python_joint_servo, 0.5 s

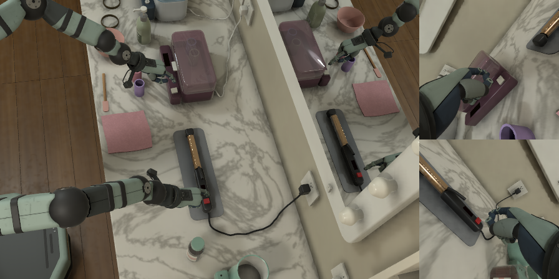R joints 105 8 28 68 20 10 -18, 695 -151 82, 16 0 -99, 99 0 16, 0, tips 28 66 79, 24 92 102, 5 33 54, -8 31 50. L joints 104 37 43 75 20 12 -48, 672 295 92, 16 1 -99, -99 0 -16, 0, tips 27 -65 79, 24 -92 102, 4 -34 54, -8 -32 49. Torso joints 730. Camera 460 -652 1461, 21 44 -87, 97 -22 12
right.servo_j([1.840, 0.145, 0.482, 1.188, 0.341, 0.179, -0.315])
right.gripper.move(0.000)
right.move_thumb(0.028, 0.066, 0.079)
right.move_index(0.024, 0.092, 0.102)
right.move_middle(0.005, 0.033, 0.054)
right.move_ring(-0.008, 0.031, 0.050)
left.servo_j([1.810, 0.654, 0.752, 1.310, 0.352, 0.204, -0.838])
left.gripper.move(0.000)
left.move_thumb(0.027, -0.065, 0.079)
left.move_index(0.024, -0.092, 0.102)
left.move_middle(0.004, -0.034, 0.054)
left.move_ring(-0.008, -0.032, 0.049)
torso.move(0.730)

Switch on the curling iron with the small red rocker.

right.servo_j([1.785, 0.128, 0.473, 1.130, 0.319, 0.192, -0.320])
right.move_index(0.024, 0.093, 0.102)
right.move_ring(-0.008, 0.032, 0.050)
left.servo_j([1.760, 0.631, 0.749, 1.258, 0.303, 0.205, -0.844])
left.move_index(0.024, -0.093, 0.102)
